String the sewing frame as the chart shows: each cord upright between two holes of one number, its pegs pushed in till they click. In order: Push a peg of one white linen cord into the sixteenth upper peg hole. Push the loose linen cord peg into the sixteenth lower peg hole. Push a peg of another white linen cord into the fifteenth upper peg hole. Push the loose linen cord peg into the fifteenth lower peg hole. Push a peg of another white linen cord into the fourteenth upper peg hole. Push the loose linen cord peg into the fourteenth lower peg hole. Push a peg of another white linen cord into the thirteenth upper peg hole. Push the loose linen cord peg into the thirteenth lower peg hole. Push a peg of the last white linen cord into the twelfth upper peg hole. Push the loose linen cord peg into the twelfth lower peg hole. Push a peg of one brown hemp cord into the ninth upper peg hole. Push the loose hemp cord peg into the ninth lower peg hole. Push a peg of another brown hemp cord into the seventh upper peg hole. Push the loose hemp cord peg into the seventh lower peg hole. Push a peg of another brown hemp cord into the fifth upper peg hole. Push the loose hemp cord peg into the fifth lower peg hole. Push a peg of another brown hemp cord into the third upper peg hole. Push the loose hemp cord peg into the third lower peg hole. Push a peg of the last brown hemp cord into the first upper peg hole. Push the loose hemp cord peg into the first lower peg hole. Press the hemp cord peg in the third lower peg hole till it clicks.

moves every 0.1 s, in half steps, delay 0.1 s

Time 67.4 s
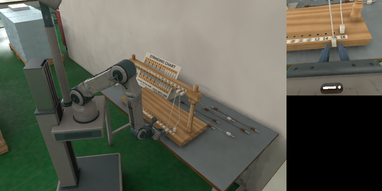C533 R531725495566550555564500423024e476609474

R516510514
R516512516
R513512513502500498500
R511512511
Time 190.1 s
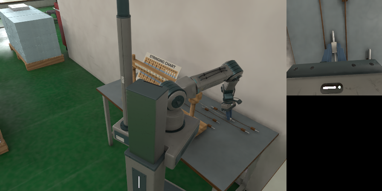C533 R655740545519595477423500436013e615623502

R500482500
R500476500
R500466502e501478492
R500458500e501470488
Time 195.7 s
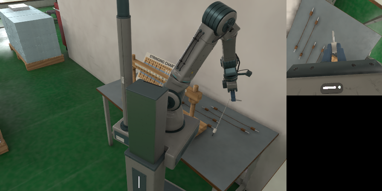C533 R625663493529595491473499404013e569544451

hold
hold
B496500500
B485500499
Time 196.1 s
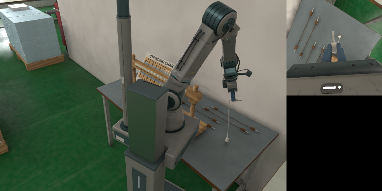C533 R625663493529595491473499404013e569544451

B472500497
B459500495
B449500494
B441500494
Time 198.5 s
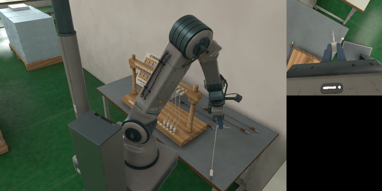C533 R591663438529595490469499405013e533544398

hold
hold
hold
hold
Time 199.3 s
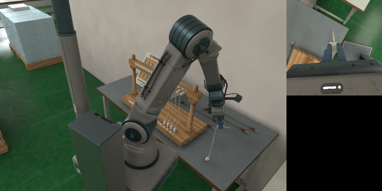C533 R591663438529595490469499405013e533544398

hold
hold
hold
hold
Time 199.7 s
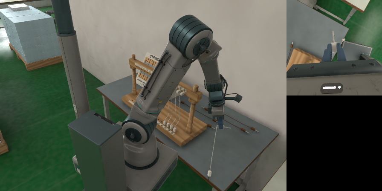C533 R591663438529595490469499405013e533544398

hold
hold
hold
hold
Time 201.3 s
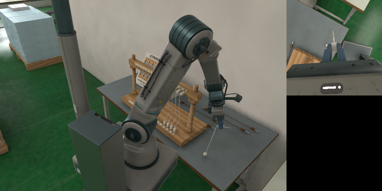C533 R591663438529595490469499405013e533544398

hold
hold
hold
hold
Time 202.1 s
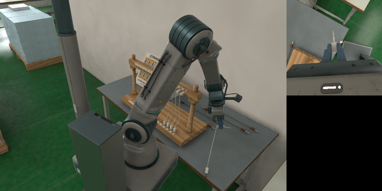C533 R591663438529595490469499405013e533544398

hold
hold
hold
hold
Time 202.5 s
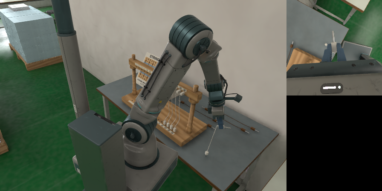C533 R591663438529595490469499405013e533544398

hold
hold
hold
hold
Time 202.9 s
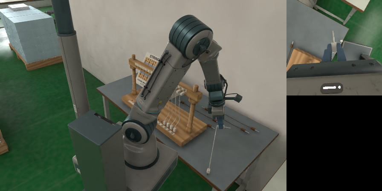C533 R591663438529595490469499405013e533544398

hold
hold
hold
hold
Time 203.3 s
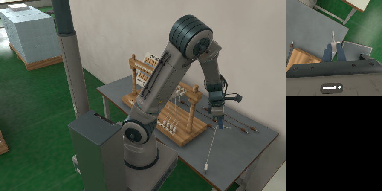C533 R591663438529595490469499405013e533544398

hold
hold
hold
hold
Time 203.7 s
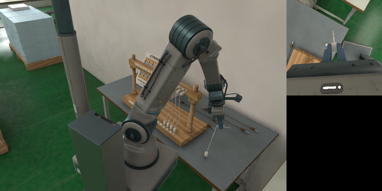C533 R591663438529595490469499405013e533544398

hold
hold
hold
hold
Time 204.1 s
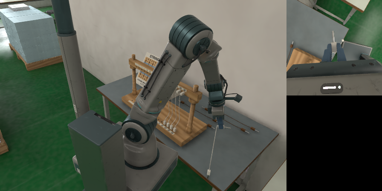C533 R591663438529595490469499405013e533544398

hold
hold
hold
hold
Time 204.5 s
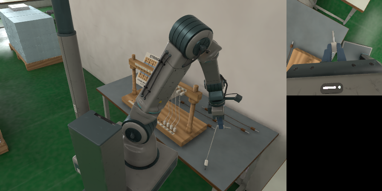C533 R591663438529595490469499405013e533544398

hold
hold
hold
hold
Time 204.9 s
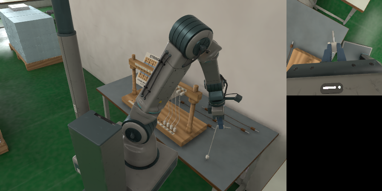C533 R591663438529595490469499405013e533544398

hold
hold
R500502502
R503504506
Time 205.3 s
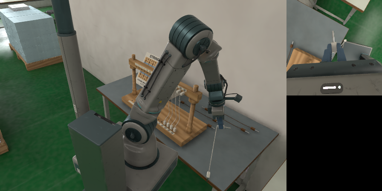C533 R591663438529595490469499405013e533544398

R503506510500498500500
R504506516500496500500
R502508520
R505508524500496500500
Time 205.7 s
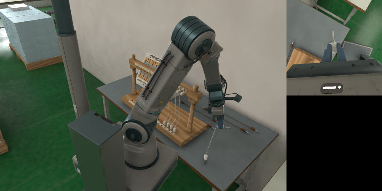C533 R592664439529595490470499405013e535544399

R507510523500496500500
R507510523500496500500
R505510524500496500500
R505510526502496500500
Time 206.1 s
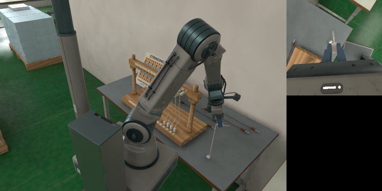C533 R593666444529595491473499404013e540547400

R507510523502496500500
R507512523500496500500
R507510523500496498500
R507510523500496498500
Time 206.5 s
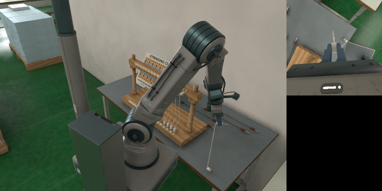C533 R594669450529595492476500403013e545550403

R504508522500496500500
R504506518
R504504514500498500500
R503502510
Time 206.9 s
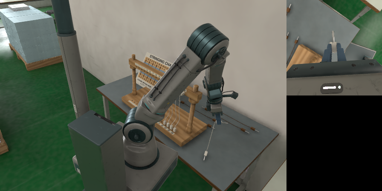C533 R595670454530595493478500402013e548551405

hold
R500500502
hold
hold
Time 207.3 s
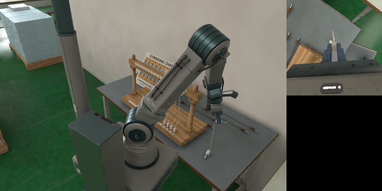C533 R595670455530595493479500402013e549552405

hold
hold
hold
hold
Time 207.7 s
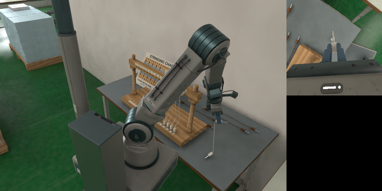C533 R595670455530595493479500402013e549552405

hold
R500500498
hold
hold
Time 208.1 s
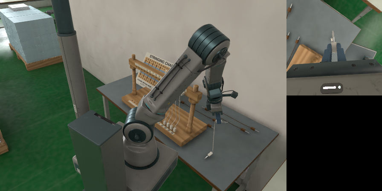C533 R595670455530595493479500402013e548552405

hold
hold
hold
hold
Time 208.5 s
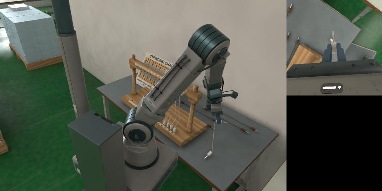C533 R595670455530595493479500402013e548552405

hold
hold
hold
hold
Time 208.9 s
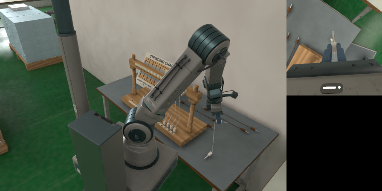C533 R595670455530595493479500402013e548552405

R500498500
hold
R500496500500498500500
R498494500
R498492498
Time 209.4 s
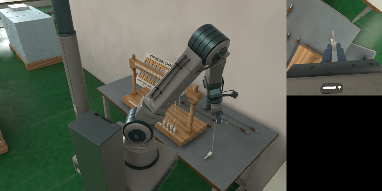C533 R595670455530595493479500402013e548551405

R498490498
R498488498
R496486498500498500500
R496484500
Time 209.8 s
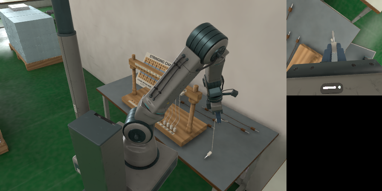C533 R595668455530595493479500402013e546550404

R496482500500498500500
R496482500500498500500
R496482500
R494484503500498500500e491496489
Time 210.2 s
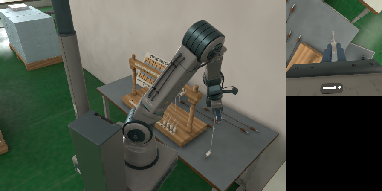C533 R594664455530595494481500402013e543548403

R492486503500496500500e489494491
R486488500
R478490500500496500500
R470492503500496500500
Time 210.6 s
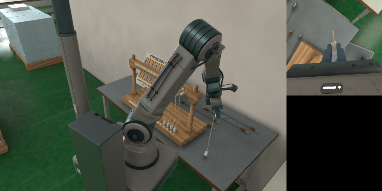C533 R592661455530595495483500401013e539546402

R464494504500494500500
R456496505500492502500
R449498508500490502500
R445498514500488500500
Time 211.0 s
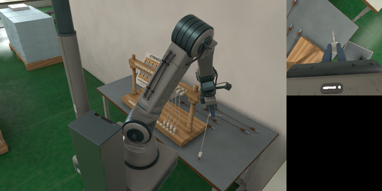C533 R583660456530595496488500401013e532543403

R442498523500486500500
R437500529500484500500
R433500534500482502500e473490513
R432500540500480502500e477492513
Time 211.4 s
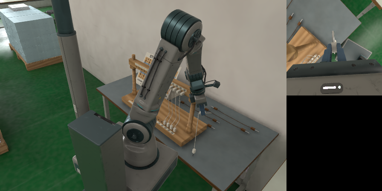C533 R572660460531595499497500400013e526541406

R432500544500478500500e483496514
R435500550500476500500
R438500555500476500500
R440502561502476502500
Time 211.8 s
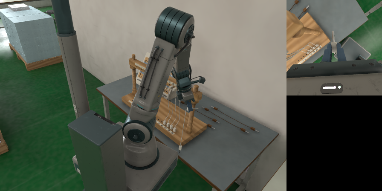C533 R558660469531595503513499401013e522540409

R443502565500474502500
R445500567500474500500
R445500569500474500500
R447500570502476500500
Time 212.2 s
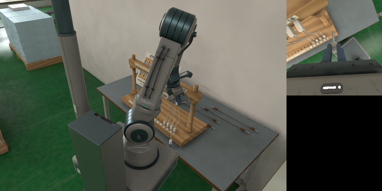C533 R546660482529595509531499405013e526541415

R449500568500476502500
R453500566500478502500e535522544
R457502561500480500500e531522545
R460504557502480500500e525522543
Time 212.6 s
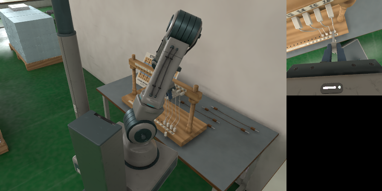C533 R535660496527595514547500412013e533545424

R464502554502482500500
R472500551500486500500
R477500549500488500500
R483502542500488500500
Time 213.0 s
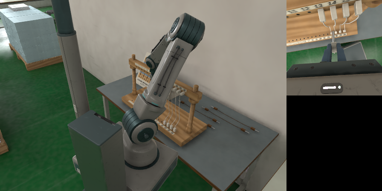C533 R527660509525595517558500419013e538551435

R490502537502490500500
R495502531502494500500
R499502526500496500500
R504500522
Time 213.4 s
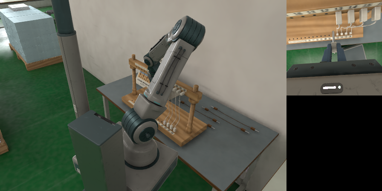C533 R525661517524595520563500423013e540554440

R506500517500498500500
R507500511
R509500509
R509500507
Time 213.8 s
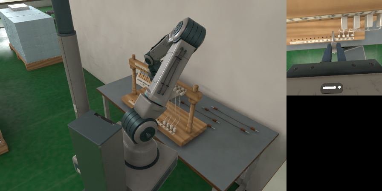C533 R526661520524595520564500423013e541556442

R507500505
hold
R502498500
hold
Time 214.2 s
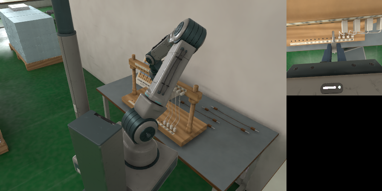C533 R527661521524595520564500423013e542556442

hold
R500500500
hold
hold
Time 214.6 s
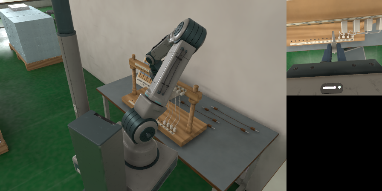C533 R527661521524595520564500423013e542556442

hold
R500500500
hold
hold
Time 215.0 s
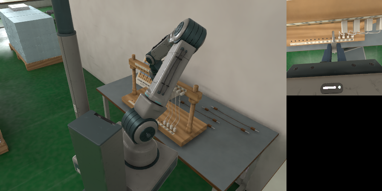C533 R527661521524595520564500423013e542556442

hold
hold
hold
hold
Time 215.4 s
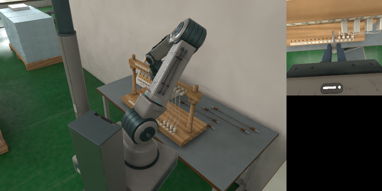C533 R527661521524595520564500423013e542556442

hold
hold
hold
hold
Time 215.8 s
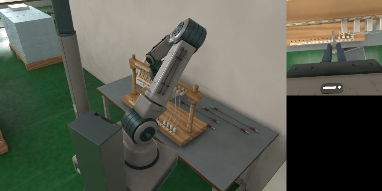C533 R527661521524595520564500423013e542556442

hold
R502500502
R504500504
R506500503
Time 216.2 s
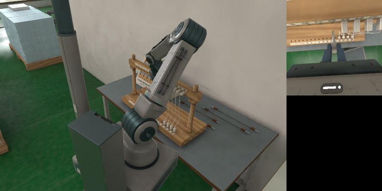C533 R527661521524595520564500423013e542556442

R509500505
R509500507
R509500507
R507498507
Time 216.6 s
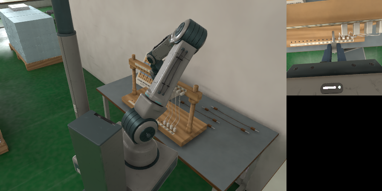C533 R529661523524595520564500423013e543557443

R507498505
R507500505
R509500505
R506500503
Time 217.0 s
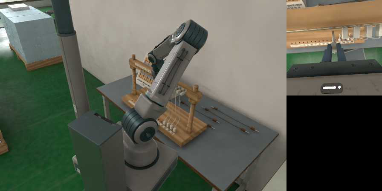C533 R530661524524595520564500423013e543558443

R504500504
R505500506
R507500505
R509500505
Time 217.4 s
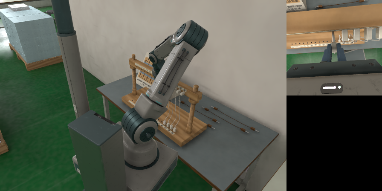C533 R532661525524595520564500423013e544558443

R511500509
R511502509
R511502507
R511502509
